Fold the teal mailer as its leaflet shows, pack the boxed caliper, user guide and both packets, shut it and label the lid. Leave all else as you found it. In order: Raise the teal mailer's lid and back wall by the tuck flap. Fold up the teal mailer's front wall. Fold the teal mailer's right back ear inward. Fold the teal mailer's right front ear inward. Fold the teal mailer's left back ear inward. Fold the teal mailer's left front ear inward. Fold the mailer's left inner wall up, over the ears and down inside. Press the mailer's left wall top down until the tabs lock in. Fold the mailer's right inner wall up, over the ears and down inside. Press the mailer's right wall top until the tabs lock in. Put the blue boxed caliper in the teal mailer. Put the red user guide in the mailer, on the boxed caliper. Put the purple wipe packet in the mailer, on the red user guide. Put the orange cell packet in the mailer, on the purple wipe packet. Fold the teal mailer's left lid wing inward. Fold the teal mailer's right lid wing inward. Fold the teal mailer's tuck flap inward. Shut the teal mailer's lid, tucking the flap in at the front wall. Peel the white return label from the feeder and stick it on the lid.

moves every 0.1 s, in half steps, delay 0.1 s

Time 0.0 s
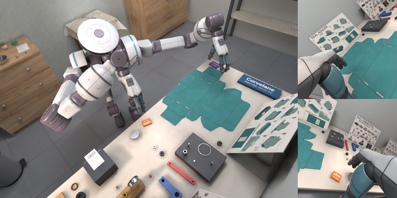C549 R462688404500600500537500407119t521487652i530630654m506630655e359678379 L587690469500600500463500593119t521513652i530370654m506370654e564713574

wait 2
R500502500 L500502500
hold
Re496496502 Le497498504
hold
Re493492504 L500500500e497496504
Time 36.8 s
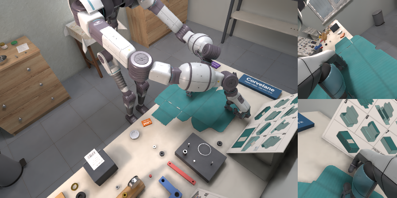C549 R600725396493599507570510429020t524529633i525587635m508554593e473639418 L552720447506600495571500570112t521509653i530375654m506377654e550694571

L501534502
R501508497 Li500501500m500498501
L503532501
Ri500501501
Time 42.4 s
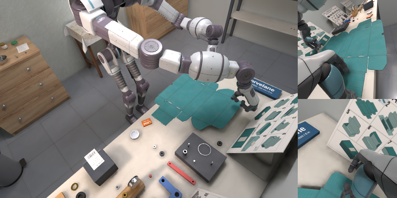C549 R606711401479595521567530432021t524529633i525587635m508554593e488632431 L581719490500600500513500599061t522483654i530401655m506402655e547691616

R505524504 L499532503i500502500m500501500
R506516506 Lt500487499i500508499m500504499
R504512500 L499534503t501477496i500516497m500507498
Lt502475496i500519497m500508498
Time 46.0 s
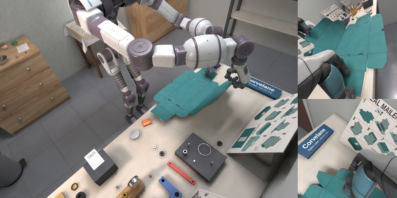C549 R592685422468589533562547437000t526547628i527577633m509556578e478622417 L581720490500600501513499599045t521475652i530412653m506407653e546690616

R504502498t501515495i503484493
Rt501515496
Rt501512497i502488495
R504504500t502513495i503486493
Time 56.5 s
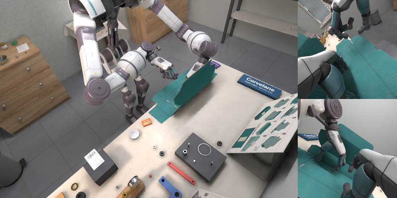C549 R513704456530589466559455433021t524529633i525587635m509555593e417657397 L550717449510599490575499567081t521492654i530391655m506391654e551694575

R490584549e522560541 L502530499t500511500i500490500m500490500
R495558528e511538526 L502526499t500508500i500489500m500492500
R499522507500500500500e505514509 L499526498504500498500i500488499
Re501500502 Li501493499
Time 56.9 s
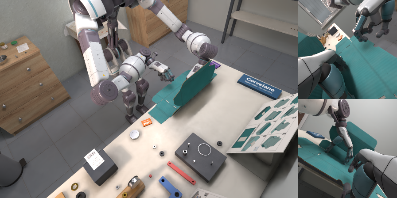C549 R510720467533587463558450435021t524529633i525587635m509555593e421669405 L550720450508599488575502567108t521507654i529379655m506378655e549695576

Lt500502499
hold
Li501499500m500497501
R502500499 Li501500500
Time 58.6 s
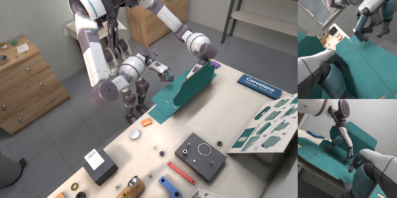C549 R510720467533587463557450435021t524529633i525587635m509555593e421669405 L550721449508599488575502566112t521509653i530375654m506377655e549695576

R500528484 L497524499t501498501i500504501m499492500
R500538475
R501534472e483494493 Lt501497501i500504501
R506524474e491490491 Lt501496501m500498499
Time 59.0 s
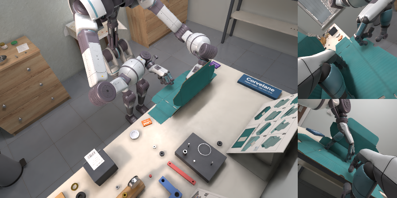C549 R509725463533587462557450435021t524529633i525587635m509555593e418670405 L550721449508599488575502566116t521509653i529376654m505370655e549695575

R513514477e494490492 Lt501491502i500505501m501502500
R515506478e496492493 L500526500t501485503i500508502m501505500
R516496480e498488492 Lt501483503i501510502m500506501
R511488483499500498500e501488493 L499526498
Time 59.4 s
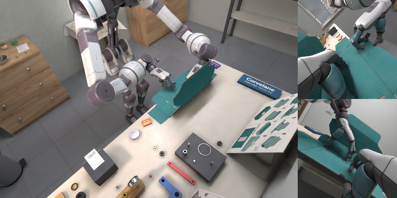C549 R512727459533587462557450435021t524529633i525587635m509555593e417667403 L550721449508599488575502566114t520508653i529376654m506372655e549695575

R509474486495500496500 Lt501486502i501510502
R506464490493500495500 Lt501490502i501508502m500501500
R509458488492500493500 Lt501495501i501505501m500499500
R514460483491500491500t500501500e509482491 L500528500
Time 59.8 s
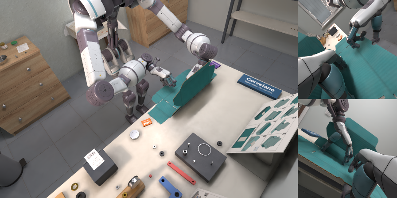C549 R513721457536584459556446437023t524527634i525587635m509555593e417665402 L549721449508599488575502566111t520506654i529376655m506373655e549695575

R516460480490500490500t500502499e510478490
R516468483492500493500 Li501504501
R511484487496500497500 Lt502493502i501505502m500501500
Rt500503498
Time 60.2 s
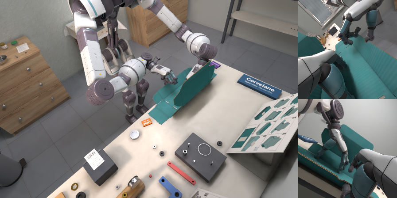C549 R516714454540579454553439441024t524527634i525587635m509555593e418662401 L549721449508599488575502567112t520506653i528376654m506373655e549695575

Rt500504498 Li501505501
Lt502491501i501507501m500502500
Lt502490501i501508501
Rt500504499 Lt502489502i501510502
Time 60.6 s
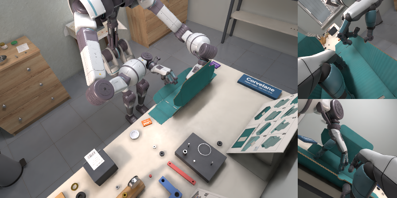C549 R516714454541579454553439441023t524527633i525587635m509555593e418662400 L549721449508599488575502566111t520506654i528376654m505373655e549695575

R505494493499500498500 L500528500t502494501i502507501m501500500
R508486485495500496500 Lt502495501i502506501
R511482474495498496500 Lm500499500
R512484464t499505498
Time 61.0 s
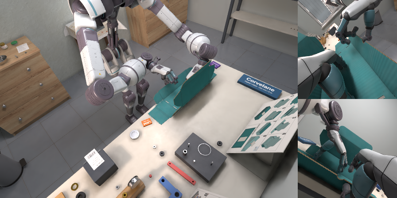C549 R516712452542577452552436443023t525527634i525587635m509555593e418661400 L549721449508599488575502567112t520507653i528376654m506373655e549695575

R509486454502500499500e478470480 Lt501496501i502505501
R507490446505500502500e472464477 Lt501498501i502504501m501499500
R510496442507500505500t498505498e467462477 L499528503m501498500
R511502440506500508500t498505499e467464481 Lt501499500i502502501m501499500
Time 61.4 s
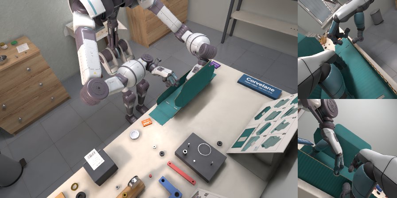C549 R518710443542578454552437442022t525529633i525587635m509555593e414656396 L550721449509599488574502567112t520506654i527375654m505373654e549695575

R514508442506500508500e471470484 Lt502500500
R518516445508500507500t498503500e475476486
R519524451508500507500e484482491 Li503502501
R519528463508500507500t499501501e493490495
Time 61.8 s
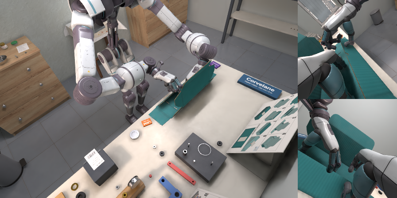C549 R520712433538582458555443439020t524531632i525587635m509555593e408650393 L550721449509599488574502567112t520506653i527375654m505372654e549695575

R516530475507500505500t499501501e499498498
R511532483505500504500e500502500
R509536484504500503500t500499503
R511542483504500503500 Lt502499500
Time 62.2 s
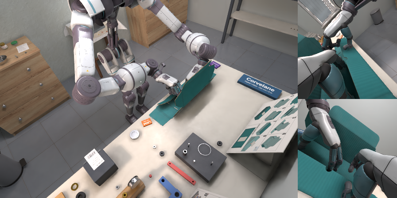C549 R522716431535586462557448436017t523533629i525587635m509555593e408648392 L549721449509599488574501567112t519506653i526375654m505372654e549695575

R511542483502500504500t501495506
R509536484
Rt502491508
Rt503489509 Lt503500501
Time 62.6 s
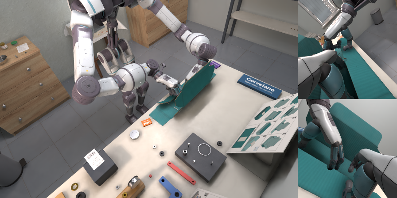C549 R522717431533587464558451435014t522536627i525587635m509555593e407648393 L549721449509599487574502567113t518507653i526375654m505372654e549695576

Rt503487510
Rt503486511 Li504502501
Rt503484511 Lt503498500i504503501
R509524484497500499500t503483511 Lt503494502i504506502m501502501
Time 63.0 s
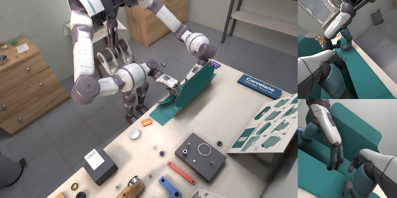C549 R522717431533587464559451435015t523535629i525587635m509555593e407648392 L549721449509599488574501567112t518506654i526375654m505372654e549695575

R507502487497496499500t504482511e498494496 Lt503491502i504508502m501503501
R501488497t504481509e495488496 Lt503492502i503507502
R490482510497498499500t503483507e494492497 Lt503490502i503509502m501504501
R478486523501498502500e493496499 Lt502485503i503512503m500505501
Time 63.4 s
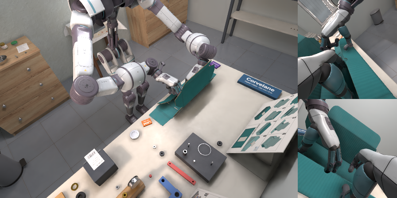C549 R521713431534587465560452436029t526522638i525587635m509555593e406646391 L549721449509599488574502567110t520505654i527376654m506373655e549695575

R471496531506500506500t500496501e493502499 Lt502484503
R466498530508500507500t499500500e491500500 Li502513503m500506501
R463500524509500509500t499504498e483494498 Lt502484502i502514502m500505501
R459488508511500512500t498512495 Lt502489501i502511501m500503500
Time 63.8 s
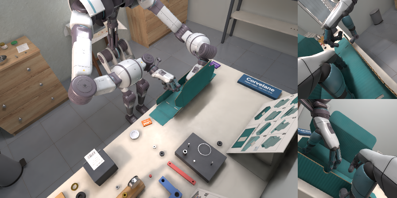C549 R514711437530590469562457435035t526515639i525587635m509555593e404645391 L549721449509599488574501567110t520505654i527376655m505373655e549695575

R456464490511500512500t498512494 Lt502494500i502507501m501501500
R464460483509500509500 Lt502495501
R483478489
R498498496502500504500
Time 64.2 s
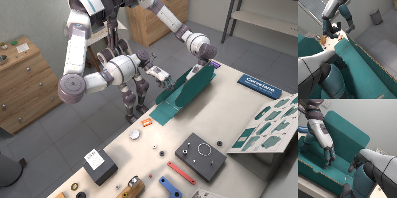C549 R505704437524594475565465432023t524528633i525587635m509555593e395639389 L549721449509599488574502567111t520506653i527376654m505374655e549695575

Rt500501500
Lt502495501i502506501
R487496480508500498500e463480495 Lt502497500i502505501m500499500
R461480453519498497500e395450495
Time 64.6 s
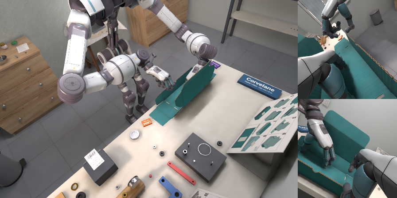C549 R505704437524594476565466432022t524529633i525587635m509555593e394638389 L549721449509599488574502567111t520506653i527376654m506374654e549695575

R441468432528498494500e344430505 Lt502498500i502504501
R432462423532498492500e327422520
R435468421533498494500e334428533 Lt501499501m500499500
R447476415533496494500e352438541
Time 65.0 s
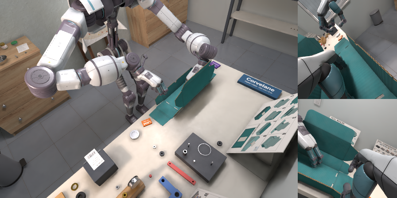C549 R493697423528596494565477427022t524529633i525587635m509555593e367625389 L549721449508599488575502567112t520507653i527376654m506374654e549695575

R463486406535494493500e382450543
R484496398536494492500
R500498394534494491500 Lt502501500i503501501
R506502401531494490500
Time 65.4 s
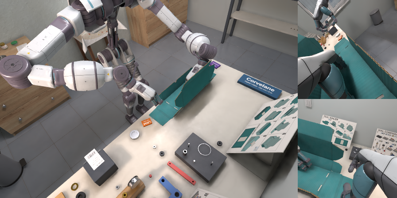C549 R487694405532593519567492426022t524529633i525587635m509555593e343615397 L549721449509599488574502567112t519507653i527376654m506373654e549695575

R506502410529494491500
R503502437520498494500
R503502471507500496500 Lt502500500
hold
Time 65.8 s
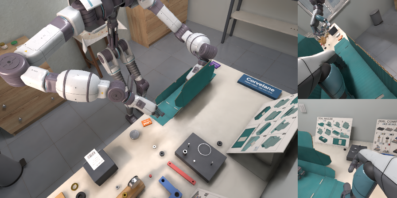C549 R487694390536587535569501428022t524529633i525587635m509555593e341612398 L549721449508599488575502567112t520507653i527376654m506372654e549695575

hold
hold
Rt500498503i499503505m499499503
Rt501489513i499515515m499502520
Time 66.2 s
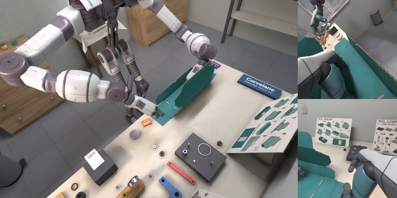C549 R487694391536587535569501428022t524529633i525588635m509555593e340612398 L550721449508599488575502567112t520506653i527376654m506372654e549695575

Rt500476519i501530518m498524546
Rt501467515i504533512m498554555
Rt497470504i506524502m499564537
R503502496t497482499m500549513
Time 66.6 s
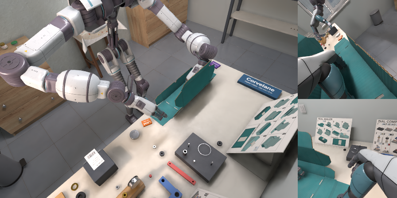C549 R487694391536587535569500428089t524498654i527623654m506592650e340612398 L550721449508599488575502567112t520506653i527376654m506372654e549695575

Rm500526500
hold
hold
hold
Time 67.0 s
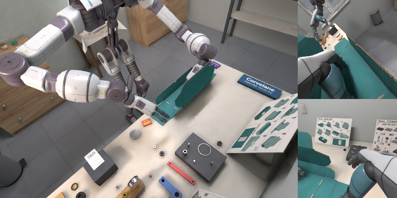C549 R487694390536587535569500428119t521486652i530630653m506630654e340612398 L550721449508599488575502567112t520506653i527376654m506372654e549695575

hold
hold
Lt502501500
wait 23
R524512473510500490500t500507501i500493501m500496500
R548520449519500481500t500510501i500490501m500493500e543506479
R551522443519500481500t500512501i500489501m500490501
R542518452516500483500i500490500m500490500
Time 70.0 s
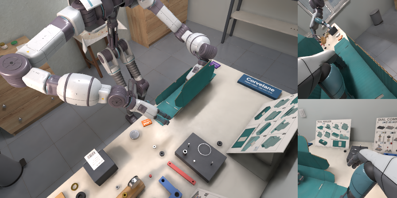C549 R492696386541581541569501428111t522493653i530623654m506626654e345613396 L549721449508599488574502567112t519506653i527376654m506372654e549695575

R535518459514502483500t500506500i500495500m500489500e527530490
R536520462514502483500t500507500i500495500m500490500e527554495
R538524466515500485500t500509500i500493500m500490500e526562497
R542524468514500483500t500505500i500490500m500495500e527562499
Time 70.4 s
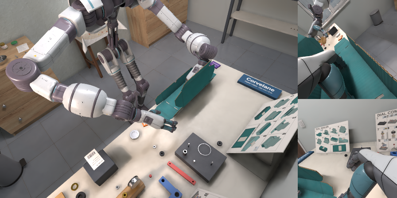C549 R501698378550571549570500428090t522503653i530613655m506612654e352619393 L549721449508599488574502567112t520506653i527376654m506372654e549695575

R543528479516502483500t500506500i500490500m500495500e529570503
R546530493517502482500t500507500i500490500m500493500e527580508
R548534504517502482500t500510500i500495500m500490500e528588514
R551542514518502479500t500511500i500495500m500489500e530600522
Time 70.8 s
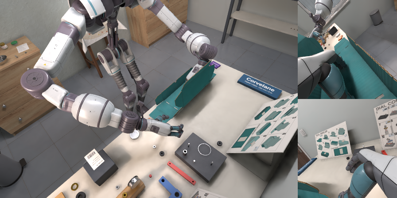C549 R510702374558558557570500429071t522511653i530601655m506604654e359634394 L549721449508599488575502567112t520507653i527376654m506372654e549695575

R554544521518502479500t500510500i500495500m500489500e534608529
R549554540515502485500t500509500i500495500m500495500e528604535
R542554557t500502500i500495500m500497500e520590537
R526538545503502496500t500502500i500495500e510558527
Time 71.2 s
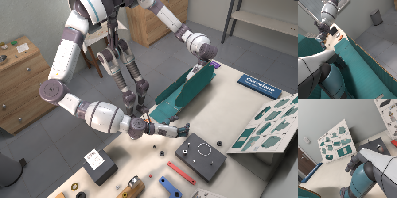C549 R521711380565543563570500428048t522524653i530594655m506591655e366655399 L550721449508599488575502567112t520507653i527376654m506372654e549695575

R512516518t500503499m500497499
Rt500499500i500499500m499499500
Rt500501500i500499500
Rt500507499i500494499m500498500
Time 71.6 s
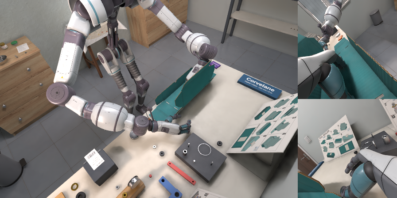C549 R524715385566541563569499428043t522525653i530590655m506589654e367662402 L550721449508599488575502567113t520507653i527376654m506372654e549695575

R502504499t500501500i501500500m500501500
Ri500502500m500501500
R501506497
hold
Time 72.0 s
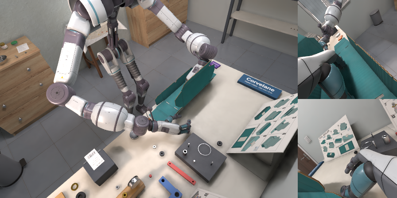C549 R524715386566541563569500428042t522527653i530589654m506590654e367662402 L550721449508599488575502567113t520507653i527376654m506372654e549695575

hold
R504502498
hold
R501502502
R498502508
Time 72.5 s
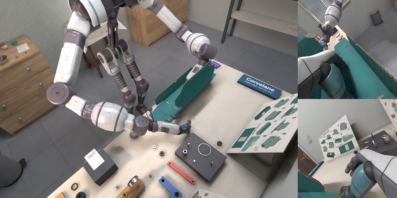C549 R524716386566541563569500428042t521527653i530590654m506590654e367662403 L550721449508599488575502567113t520507653i527376654m506372654e549695575

R491502516e485504506
R479504520501500502500e473506512
R469504528e464500513
R470500537e462492509
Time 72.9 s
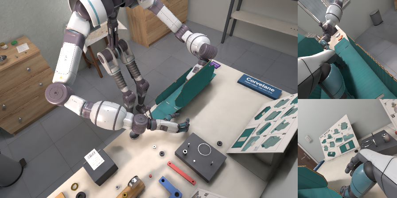C549 R522716389566541563569500428042t521527653i530590654m506590654e364663404 L550721449508599488575502567113t520507653i527376654m506372654e549695575

R479500545e469492505
R493502551e481494503
R506504554e496494500
R522504549t500498501e512496493
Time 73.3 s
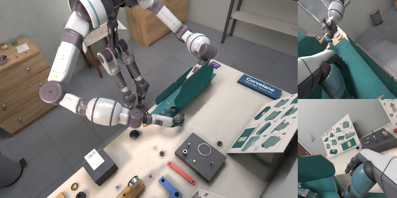C549 R517715398566541563569500427041t522528653i530590654m506590654e357661405 L549721449508599488575502567113t520507653i527376654m506372654e549695575

R529506541t500501500i500498500m500497500e522498490
R527506529t500500501i501500500m501500500e522498490
R522500515t500504500i500497500m500499500e516496491
R516502512t501509498i500494499m500498499e514496492
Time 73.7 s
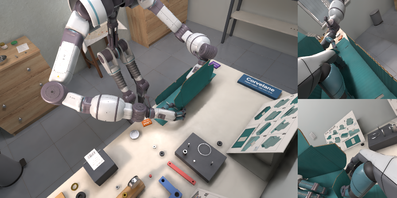C549 R521716407566541563569500428040t521528653i530589654m506588654e360660404 L550721449508599488575502567113t520507653i527376654m506372654e549695575

R516502509t501510498i500493499m500496499e514496492
R517500507t501503499i500498500m500498500e515496494
R518502504t501501500i500499500m500499500e517498493
R517504502t501501500m500499500e517498493
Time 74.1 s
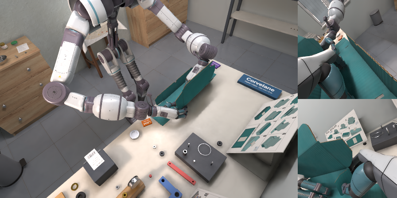C549 R525715410566541563569500428028t521535652i530584654m506586654e363659402 L549721449508599488575502567113t520507653i527376654m506372654e549695575

R517504502e515498494
R515500499i500499500e513498495
R499504498m500499500e498500501 L502502499500500500500
Rt500501500i500499500e492502502
